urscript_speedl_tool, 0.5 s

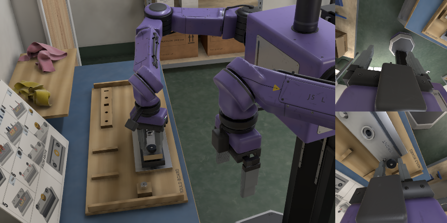R -84 742 905, 0 100 0, 96 0 -29, 38. L 107 568 593, 0 100 0, -35 0 94, 94. Base. Camera 837, -3 57 82, 100 5 0

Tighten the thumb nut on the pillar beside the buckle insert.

speedl(in_tool([0.000, 0.000, 0.000, 0.00, 0.00, 0.00]), a=5) # right
rq_move(255) # right
speedl(in_tool([0.000, 0.000, 0.000, 0.00, 0.00, 0.00]), a=5) # left
rq_move(0) # left
set_base([0.000, 0.000, 0.000])
